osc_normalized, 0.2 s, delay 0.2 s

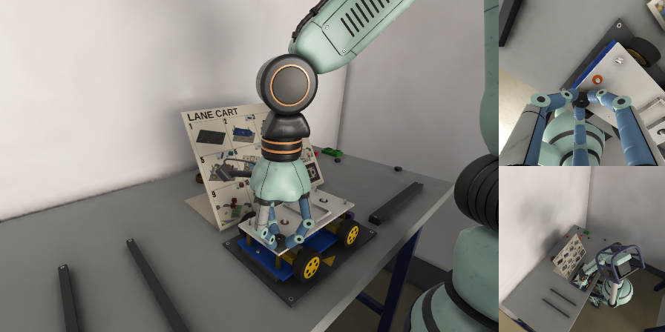R 217 229 91, 0 0 -100, 17 -99 0, 18, tips 0 -14 145, 11 12 146, -19 7 146. Base. Camera -20 488 360, 71 -60 -37, -64 -77 0

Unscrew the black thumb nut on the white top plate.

[-0.005, 0.001, 0.000, 0.001, 0.000, 0.225, 0.81, 0.000, 0.000, 0.000, 0.000, 0.000, 0.000, 0.006, 0.008, 0.000, 0.000, 0.000, 0.000]
